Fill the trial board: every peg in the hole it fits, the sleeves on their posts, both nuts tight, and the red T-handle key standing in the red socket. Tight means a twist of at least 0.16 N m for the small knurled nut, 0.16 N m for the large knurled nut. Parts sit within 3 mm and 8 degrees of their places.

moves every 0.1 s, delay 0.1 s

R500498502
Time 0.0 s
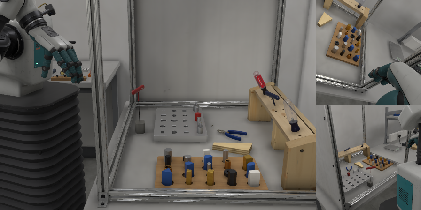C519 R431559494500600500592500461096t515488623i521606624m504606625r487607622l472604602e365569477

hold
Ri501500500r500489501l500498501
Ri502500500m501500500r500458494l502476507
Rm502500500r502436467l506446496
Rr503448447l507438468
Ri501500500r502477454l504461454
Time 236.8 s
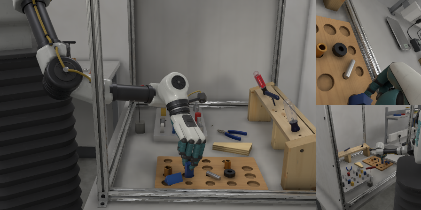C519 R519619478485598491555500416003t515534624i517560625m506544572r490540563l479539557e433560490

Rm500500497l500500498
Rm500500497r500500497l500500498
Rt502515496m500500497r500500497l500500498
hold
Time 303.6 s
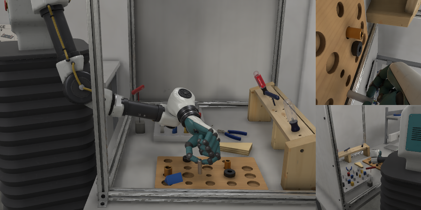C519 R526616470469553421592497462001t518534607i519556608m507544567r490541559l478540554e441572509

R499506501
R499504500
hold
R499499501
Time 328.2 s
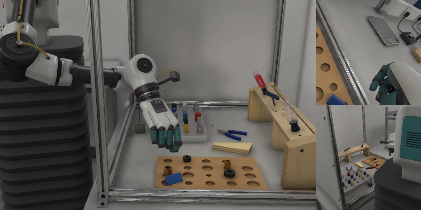C519 R503603467500600500553500415017t517524606i517570608m506543574r490541566l479539560e410542479

hold
hold
hold
hold
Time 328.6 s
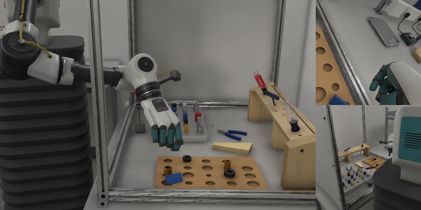C519 R504603467500600500553500415017t517524606i517570608m506543574r490541566l479539560e410542479

hold
R500504501
R500511501
R500518500
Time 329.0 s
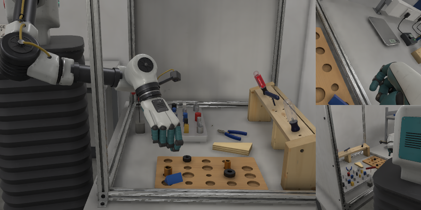C519 R504605467500600500553500415017t517524606i517570608m506543574r490541566l479539560e410545481

R500521500
R501522501499501500500
R501522501
R500520501
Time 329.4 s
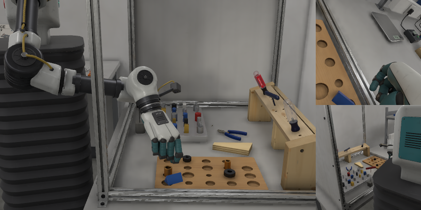C519 R504614467500600500552500415017t517524606i517570608m506543574r490541566l479539560e410554489

R499517501
R500513501
R500509501500500500500
hold
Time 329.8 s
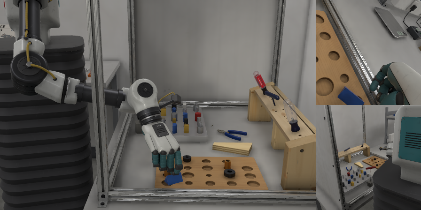C519 R504621467500600500552500415017t517524606i517570608m506543574r490541566l479539560e411558493

R500500501
hold
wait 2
R499503500
R499507500
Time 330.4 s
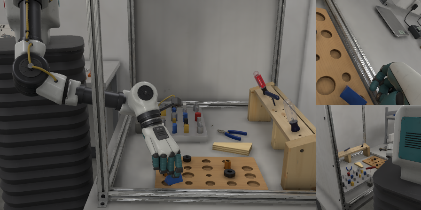C519 R504622467500600500552500415017t517524606i517570608m506543574r490541566l479539560e411558494

R500509500
R500508501
R500507501
R500506501
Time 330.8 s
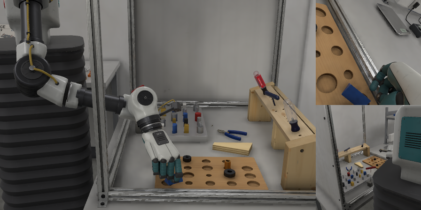C519 R504627467500600500552500415017t517524606i517570608m506543574r490541566l479539560e412560496

R500505501
R499505501
hold
hold
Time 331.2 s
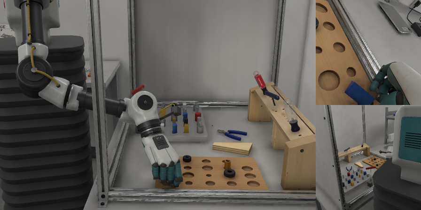C519 R503629467500600500552500415017t517524606i517570608m506543574r490541566l479539560e412561498

hold
Rt500505500i500495500
hold
hold
Ri501495500
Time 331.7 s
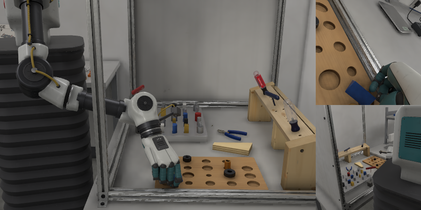C519 R504629467500600500552500415012t517528606i517566608m506543574r490541566l479539560e412561498

R500499501i500495500
Rt500497500i501495500
Rt500500499i500498499r500500499
Rt501504499i501496498m500500497r500500497l500500498
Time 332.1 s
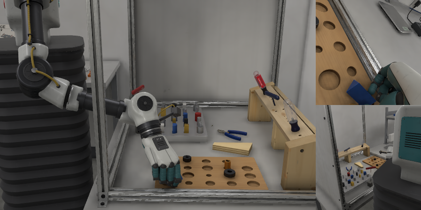C519 R504629467500600500552500415009t517528606i518561608m506543574r490541566l479539560e412561498

hold
Rm500500497r500500497l501500497
Rm500500497r500500497
Rt500503499i500497499m500500497l501500497
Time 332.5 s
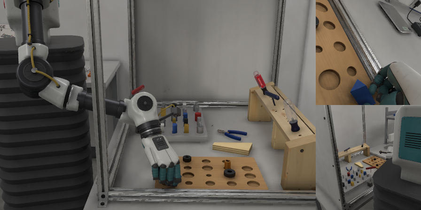C519 R503629467500600500552500415006t518531606i518560607m506543571r490541563l479539557e412561498

Rm500500497r500500497
Rt500501500i500498500m500500499r500500499l500500499
Rt500499500i501500500m500500502r500500501l500500502
Rt500497501i500502500l500500502
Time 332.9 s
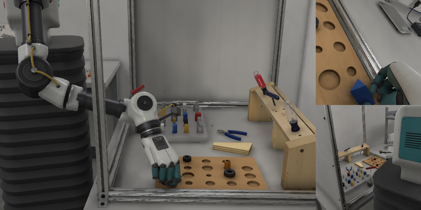C519 R503629467500600500552500415005t518532606i518560607m506543568r490540561l479539555e412561498

Rt500494501i500504500
Rt500493501i499509500m500500502r500500502l500500501
Rm500500503l500500502
Rt499496500i499505500r500500502
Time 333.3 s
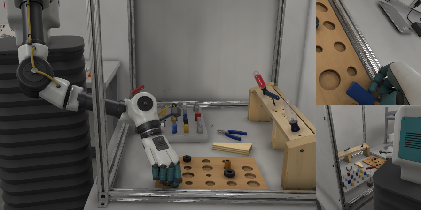C519 R504630467500600500552500415016t518525607i518568607m506543571r491540563l479539557e412561498

Rt499497499m500500503r500500502
Rt499498499l500500501
Rt500500499r500500502l500500501
Rt500501500
hold
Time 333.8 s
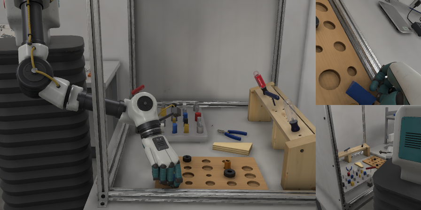C519 R504630467500600500552500415018t517523606i517570607m506543574r491540566l479539559e412561498

hold
R500492500
R500486500
R500482500
R499483500
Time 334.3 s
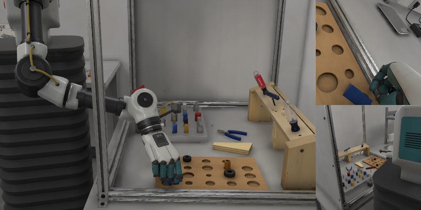C519 R504625466500600500552500415018t517524606i517570607m506543574r491540566l479539559e411559495

R500483500
R500485501
R500490501
hold
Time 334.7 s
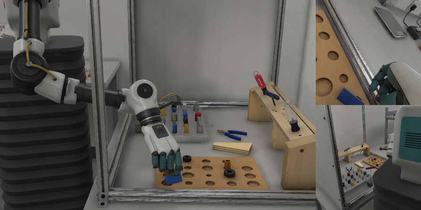C519 R503620466500600500552500415018t517524606i517570607m506543574r491540566l479539559e410556492

hold
hold
R500491501t498489504i498512505
R500485501t499485513i498521517
R500483501498497500500t499479517i499519517
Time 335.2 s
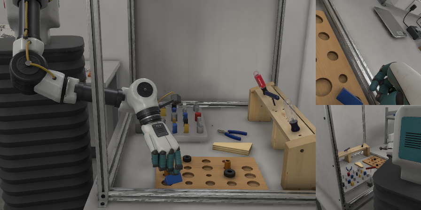C519 R504618466500600500552500415026t516519609i516576611m506543574r491540566l479539559e410554490

R500487502497493501500t502485513
R502491503495488501500t500491506i500505503
R502496503494486501500
R501498503494485502500t499499500
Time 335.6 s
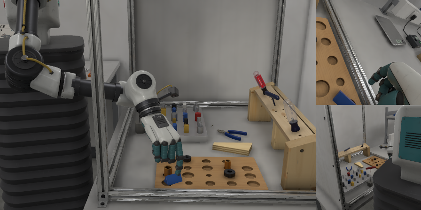C519 R504614467499600494562496422053t517500624i515593626m506543574r491540566l479539559e408552487

R501498503494484502500t499499500
R502499503494484502500
R502499503494484501500
R501499503494484501500
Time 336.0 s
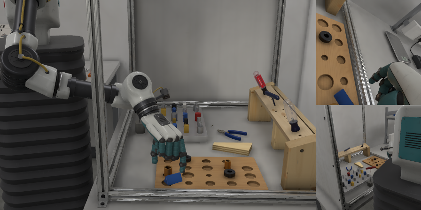C519 R505614467498599485578492439054t515499624i515594626m506543574r491540566l479539559e406551486

R501499503494484502500
R501499503494484502500
R501499503494484501500
R501499503494484501500
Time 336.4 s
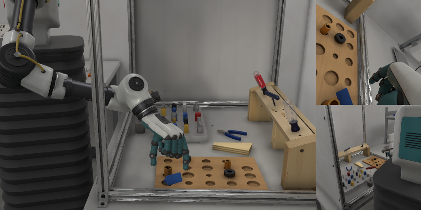C519 R505614468500597476591490460054t515499625i515594626m506543574r491540566l479539559e404549484

R502498503493484502500
R501499503493484502500
R501499504494484502500
R501499503494484501500
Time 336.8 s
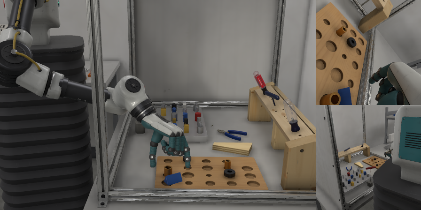C519 R506614468505594468598489483054t515499625i515594626m506543574r491540566l479539559e402547482

R501499503494484501500
R501499503494485502500
R501498503494485502500
R501498503494484502500
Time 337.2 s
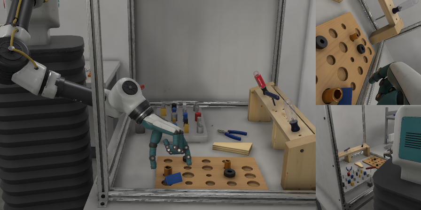C519 R506614469510591461599492507054t515499625i515594626m506543574r491540566l479539559e402545480

R501499503494484502500
R501499502494484501500
R500499502494485501500
R500499502495487502500
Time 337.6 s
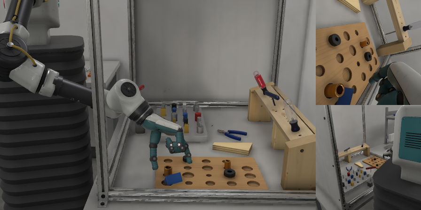C519 R507614469518588456595495530054t515499625i515594626m506543574r491540566l479539559e401542478

R501498502496489501500
R501498502497492501500
R500499502498495501500
hold
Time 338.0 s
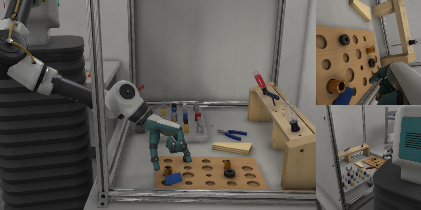C519 R508614469523586454590499544054t515499625i515594626m506543574r491540566l479539559e402541478

R500498501500499500500
hold
hold
hold
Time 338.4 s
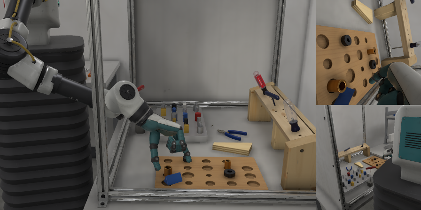C519 R508614469524586454589499545054t515499625i515594626m506543574r491540566l479539559e402540477

Rt500499500i500502500
Rt500495500i500505499
Rt500491499i500509498
Rt500490499i500509498
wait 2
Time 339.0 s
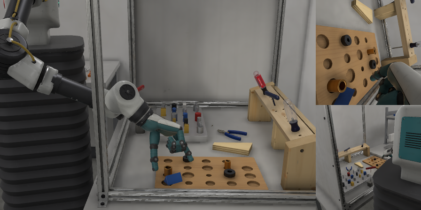C519 R508614469524586454589499545070t515489623i515605624m506543574r491540566l479539559e402540477

hold
hold
hold
hold
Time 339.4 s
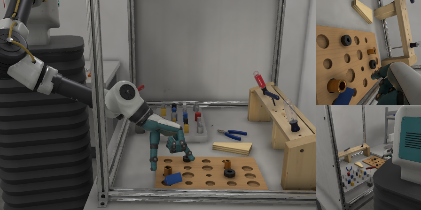C519 R508614469524586454589499545071t515488623i515606624m506543574r491540566l479539559e402540477

R499502501t500514502i500486502
R499506502t500517502i500483502
R499507502t500515501i500485501
R500506502499500500500t500510500i500489500
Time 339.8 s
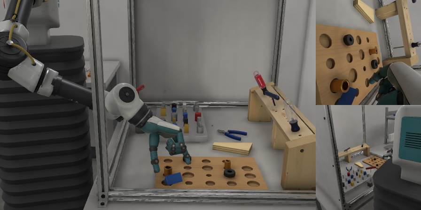C519 R507616470524586455589499545048t515503625i515590626m506543574r491540566l479539559e401543479

R500507501t500503500i500496500
R500507501t500505500i500496500
R500506501t500504500m500501499r500500499
R500505501t500502500m500501500r499500500
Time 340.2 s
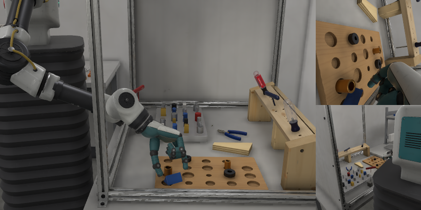C519 R507619470523586454589500545040t515509625i515584626m506543574r491540566l479539559e401547482

R500503501i500498500
R500500502t500504500i501493500m500500498r500500498l500501499
Rt500500499i500498500m500499500r501500500l500501500
Rt500506499i500495499m500500498r500500498l500500499
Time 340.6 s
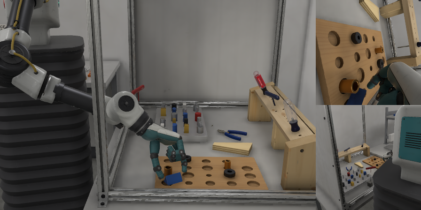C519 R507621470523586454589500545035t515512624i515579626m506543573r490540565l479540559e401548483

Rt500499500i500504500m500500501r500500501l500500501
Ri500504500m500500501
Rt500497500
hold
hold
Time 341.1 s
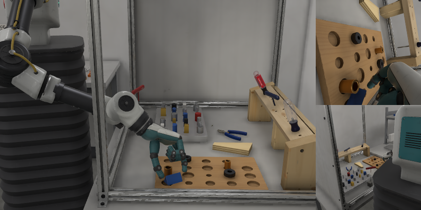C519 R507621470523586454589500545038t515511624i515583625m506543574r490540566l478539560e401548483

R500501501
R500504501
R500505501
R500504501499500501500
R500504501
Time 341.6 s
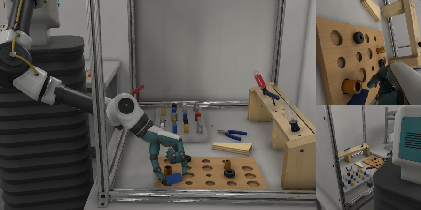C519 R507623470523586454589500545038t515510624i515583625m506543574r490540566l478539560e402550485

R500504502
hold
hold
hold
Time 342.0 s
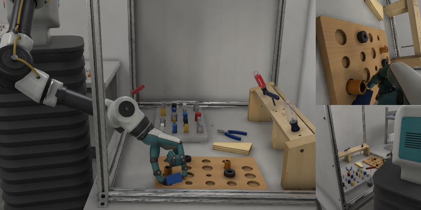C519 R507624470523585453589501545038t515510624i515583625m506543574r490540566l478539560e402552486

Rt500506500i500495500
hold
Rt500506500i500495500
R500499501t500504500i500495500
Rt500503500i500495500
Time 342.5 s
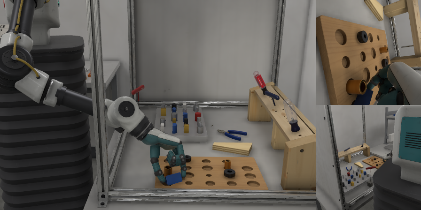C519 R507624470523585453589501545029t515517624i515577625m506543574r490540566l478539560e402552486

Rt500503500i500495500
Rt500501500i500498500
Rt501505499i501494499m500500499r500500499l500500499
Rt501510498i501490498m500500497r500500497l501500497
Rt501511498i501489498
Rt501512498i501489498m500500497r500500497
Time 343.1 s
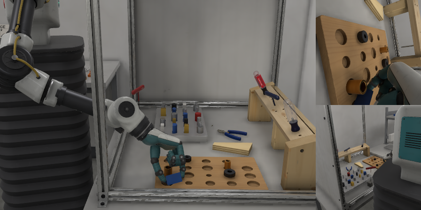C519 R507624470523585453589501545026t515518624i515574625m506543572r490540564l479540557e402552486

Rm500500497r500500497l501500498
Ri501489498m500500497l500500498
Rt500512499m500500497r500500497l500500498
Rm500500497r500500497l500500498
R499496501
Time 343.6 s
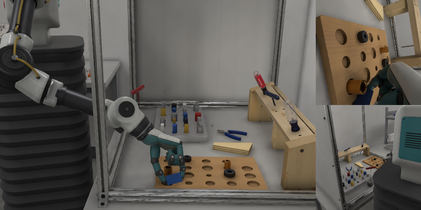C519 R507624470523585453589501545026t515518624i515574625m506543567r490540560l479540554e402552486

R499493501m500500497r500501497l500501498
R500490501500500500500
R500488501
R499488501m500501498r499501499l500501499
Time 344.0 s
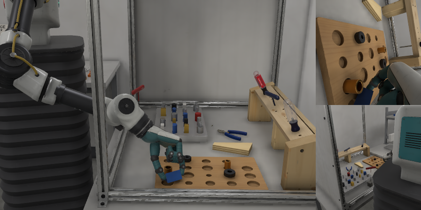C519 R507621470523586454589501545026t515518624i515574625m506543565r490541557l479541552e402549484

R499489501
R500489501501500500500
R499489501m500501499r500502499l500501499
R499491502
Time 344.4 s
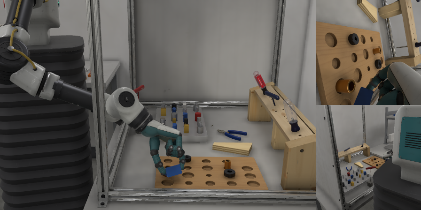C519 R507617470523586454589500545026t515518624i515574625m506545563r490542556l478542551e401544480

hold
hold
hold
R498499505500503500500
R497498511500506500500
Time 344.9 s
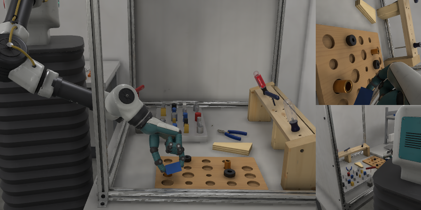C519 R507616470523586454589500545027t515518624i515574625m506545562r490543556l478542551e401544480

R495498518501509500500
R494498522501511501500
R492498526501514501500
R492497529501516501500
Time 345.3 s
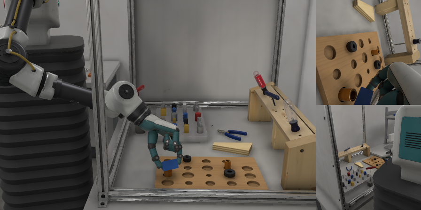C519 R504616477515587453595500532027t515518624i515574625m506545562r490543556l478542551e398551486

R491498531501518501500
R492499531501518501500
R492499528501516501500
R493500524501513501500
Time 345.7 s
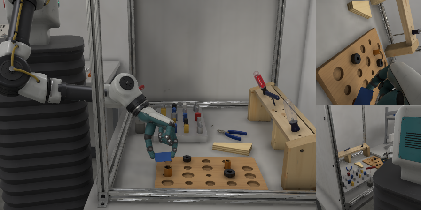C519 R500616490502588452600501507027t515518624i515574625m506545562r490543556l478542551e397563501

R496507516500509501500
R498513508500505501500
R499514504
R500511502
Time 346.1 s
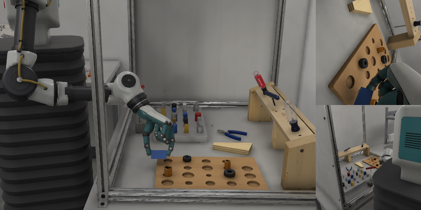C519 R498620495496588453600502495027t515518624i515574625m506545562r490543556l478542551e397569510

R500507501
hold
hold
hold
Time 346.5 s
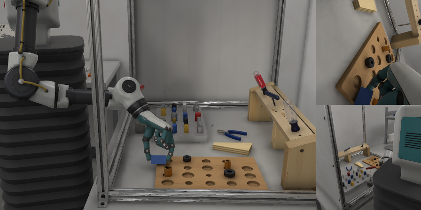C519 R498623496496588453600502495027t515518624i515574625m506545562r490543556l478542551e397569511

R501499501
R501500501499500499500
R501501501
R501501501498500500500
R501501501
R501501501
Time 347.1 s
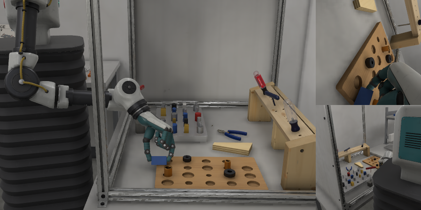C519 R499624495496587451600501495027t515518624i515574625m506545562r490543556l478542551e398570512

R501501501499501500500
hold
R500500501499500500500
R500499501
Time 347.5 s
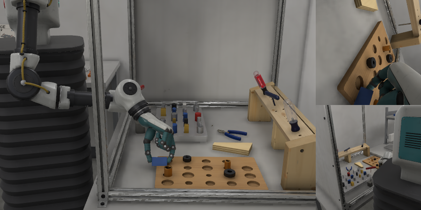C519 R499624495496587450600501494027t515518624i515574625m506545562r490543556l478542551e398570513

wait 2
Rt501506499i501494499
Rt501500500i500500501
Rt500498500i500502500
Rt500496500i500504500
Rt500492500i500508500m500499503r500499502l500499501
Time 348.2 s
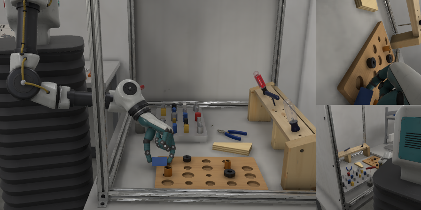C519 R499624495496587450600501495030t515516624i515577625m506545562r490543556l478542551e398571514

Ri500507500m500499506r500496504l501498505
Rt500496500i500504500m500500507r500499505l500499503
Rm500500506r500499503l501498505
Rm500500505r500501505l500500503
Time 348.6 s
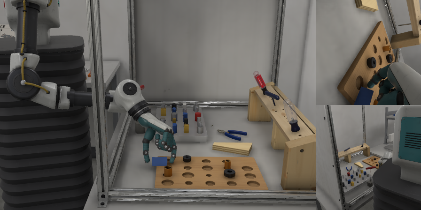C519 R499624495496587450600501495039t515510624i515583626m506545569r490541560l478540555e398571514

Rm500499504l500500503
Rm500499503l500500502
Rr500500502
Rm500500501
R500495501t500498500i500502500r500499501l500500501
